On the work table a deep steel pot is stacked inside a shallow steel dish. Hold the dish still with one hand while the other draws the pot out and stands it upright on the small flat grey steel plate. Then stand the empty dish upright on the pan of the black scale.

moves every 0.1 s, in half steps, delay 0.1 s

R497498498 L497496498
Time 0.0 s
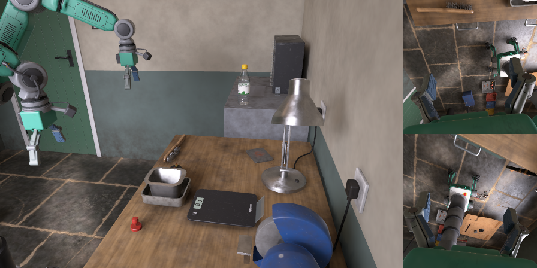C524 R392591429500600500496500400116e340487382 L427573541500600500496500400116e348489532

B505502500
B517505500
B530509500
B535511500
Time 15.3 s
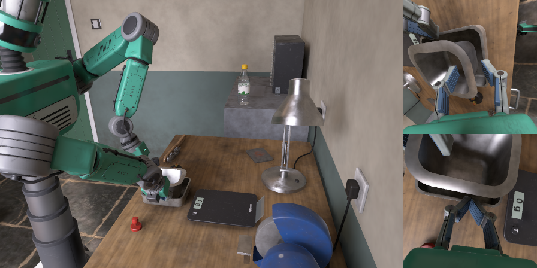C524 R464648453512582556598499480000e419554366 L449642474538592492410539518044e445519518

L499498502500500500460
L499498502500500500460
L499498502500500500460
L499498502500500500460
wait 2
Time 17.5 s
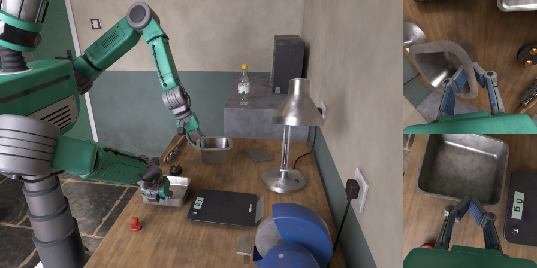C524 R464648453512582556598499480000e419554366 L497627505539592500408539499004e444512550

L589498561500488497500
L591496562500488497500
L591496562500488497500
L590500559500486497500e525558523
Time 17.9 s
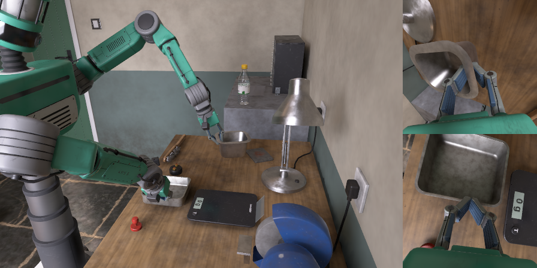C524 R464648453512582556598499480000e419554366 L516627518538592504408538491004e448520558

L590504559502486497500e528566515
L590506556502488497500
L585516550500490497500
L572534544500490497500
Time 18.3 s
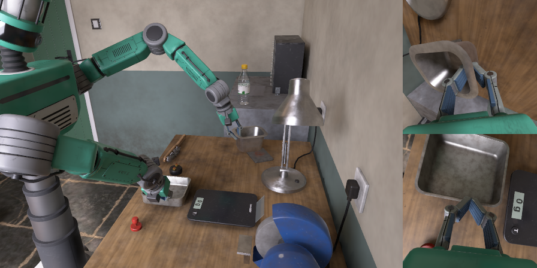C524 R465648453512582556598499480000e419554366 L536629530537592508409538483004e453533562

L550546533501492496500
L526544516
L508534503
L500522497501500498500
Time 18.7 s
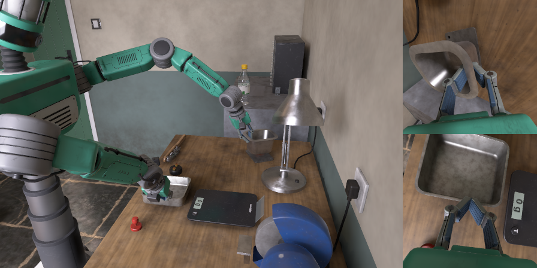C524 R465648453512582556598499480000e419554366 L547638538537592509410539478004e457546560

L497512498
hold
hold
L498494499
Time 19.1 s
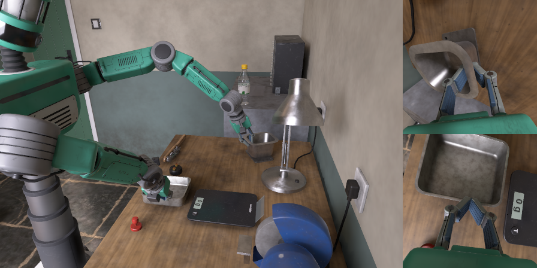C524 R465648453512582556598499480000e419554366 L548642538538592510411539478004e458548559

hold
hold
hold
hold
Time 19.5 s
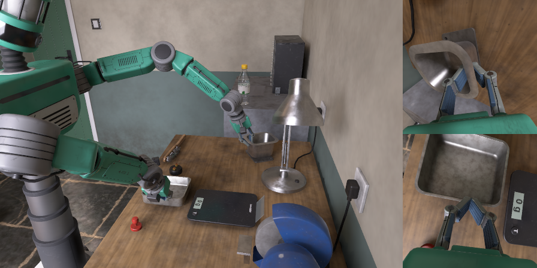C524 R465648453512582556598499480000e419554366 L548642538538592510411539478004e458548559

Re501520496
Re497542483
Re492558473
Re491568471
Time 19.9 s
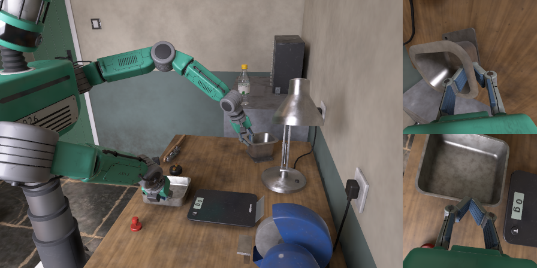C524 R465648453512582556598499480000e419556364 L548642538538592510411539478004e458548559

Re488574472 Le503508495
Re486578475 L496496499
Re483580478
R494506501499502502526e483582486 L497496500501500498538
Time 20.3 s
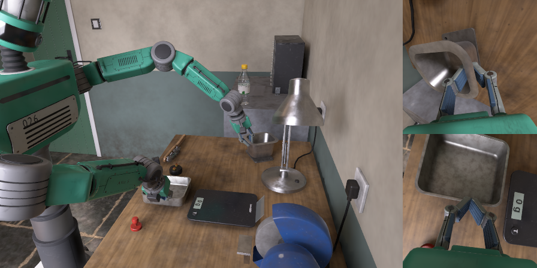C524 R465648453512582556598499480000e416569358 L548642538538592510411539478004e458548559

R494500498e485562490 L498496499500500500500
R493490495e493524495
R487476498492500497500e501486498
R480462503482502494500
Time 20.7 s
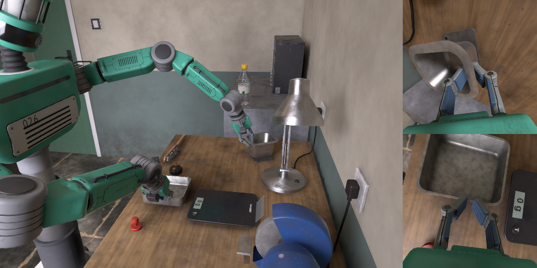C524 R464648453512583555598500479025e413579354 L548642538538592509411539478012e458548559

R467464518473504493500
R460478535465506490500
R455490546461506489500e541448583 L492488497
R453494550459506488500e541458601 L486474495
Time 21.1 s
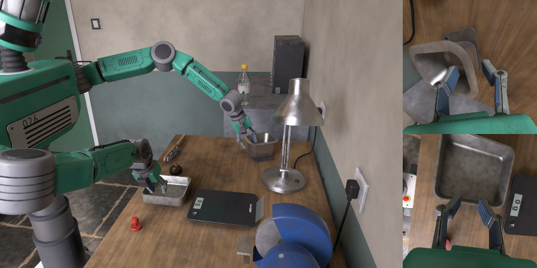C524 R457642458519591537597489478032e418568360 L548642538538592510411539478044e458548559

R453498550461508489500e536466609 L476448493
R453496552461508489500e531466625 L465422490
R454500548463506491500e522474624 L457410492
R460494543468504490500e513480612 L459404495
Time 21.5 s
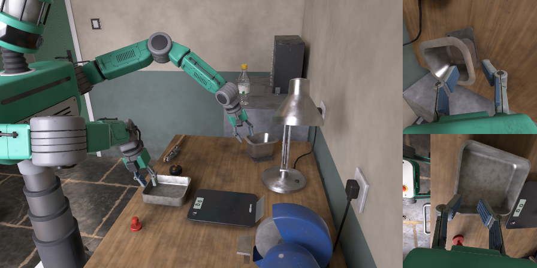C524 R448642469527596508594475478032e425559383 L543631537538592509411539478044e455540562

R466500535476504493500e506492588 L460422498
R474498526485502497500e502498563 L465440497
R485498514e501504530 L477464498
R492496504498500499500 L490482497
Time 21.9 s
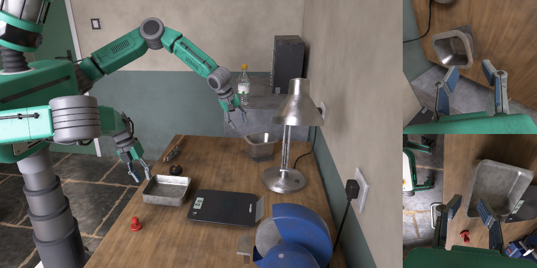C524 R442642476531595493593468480032e427556402 L535616537538592509411539478044e449526566

hold
R498498499
hold
hold
hold
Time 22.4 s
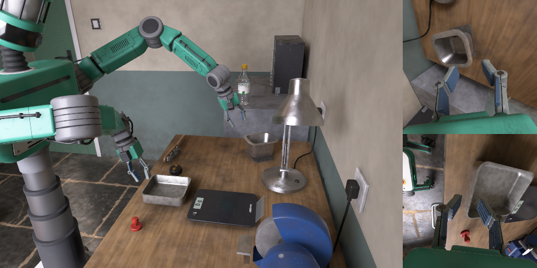C524 R442642477532595493593467480032e427556403 L535615537538592510411539478044e448524567

R498496496 L495494497
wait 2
R497498498
hold
R498502499
R503514500
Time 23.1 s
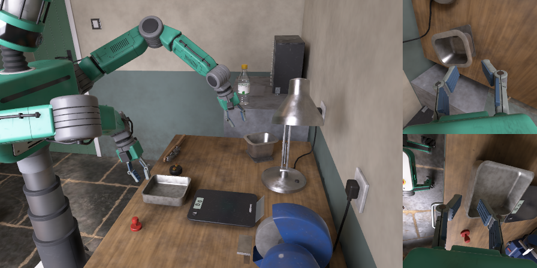C524 R442642476532595493593468480032e427556403 L535615536538592510411539478044e448524567

R507528497
R511538495
R512538496e502534497
R508528499e502530501
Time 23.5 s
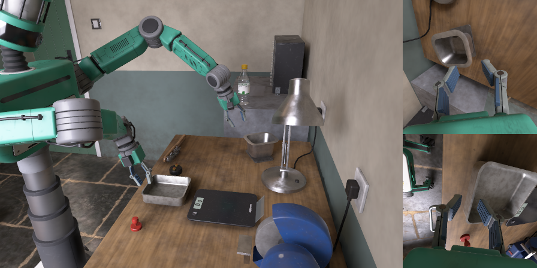C524 R443648476531595492593468480032e427559404 L535615536538592509411539478044e448524567

R504518498
R501508498
hold
hold
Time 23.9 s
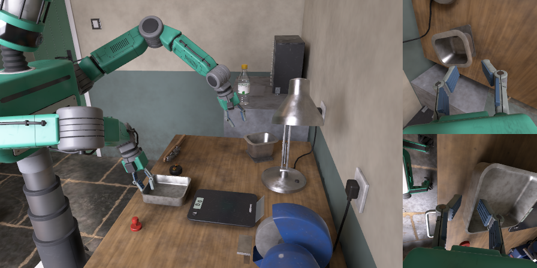C524 R445653476532595492593468480032e427563404 L535615537538592509411539478044e448524567

R497496498503500500468
hold
hold
hold
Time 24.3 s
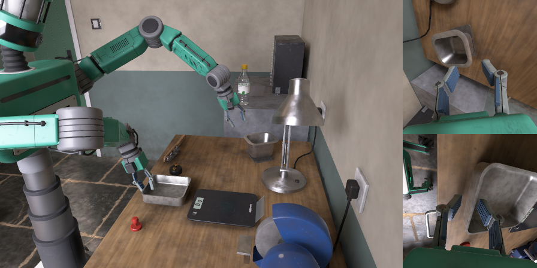C524 R445653476532595494593468480027e427563403 L535615536538592509411539478044e448524567

hold
hold
hold
R498488499
R497474498
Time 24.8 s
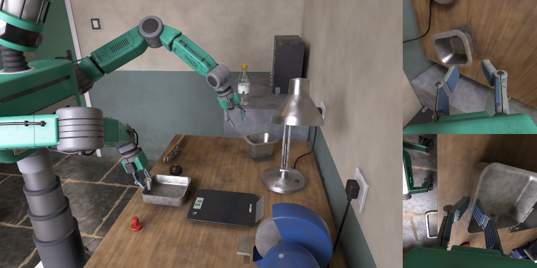C524 R445653476532595494593468480004e427563403 L535615536538592509411539478044e448524567

R509452494
R525432489e497464483
R549434476e497472473
R573454463e497484466
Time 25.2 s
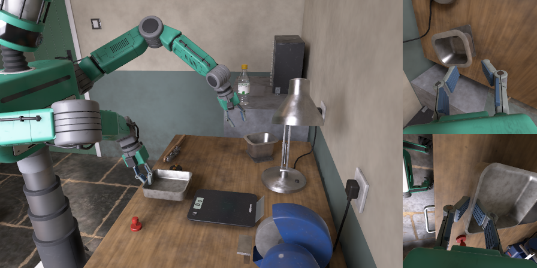C524 R448645475531595494593468480004e427557401 L535615537538592509411539478044e448524567

R590476456e499502470
R598490455e501512478
R599498457500498497500e500516486
R596500458e502522494
